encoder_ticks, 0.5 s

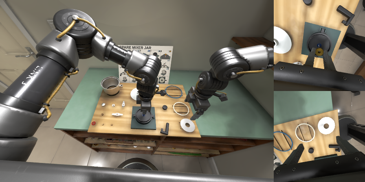R joints 114 38 -122 129 -66 5 86, 420 -267 145, 0 0 -100, -100 -1 0, 102. L joints 106 -6 -112 105 -64 9 111, 418 -23 116, 0 0 -100, -100 -1 0, 25. Torso joints 803. Base. Camera 128 4 616, 65 3 -76, 5 -100 0
3349,2486,660,3520,1300,2100,3028,102,3248,1980,777,3239,1323,2154,3305,25,803,0,0,2048

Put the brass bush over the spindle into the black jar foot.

3349,2486,660,3519,1300,2100,3027,102,3213,1973,755,3224,1331,2121,3294,0,803,0,0,2048
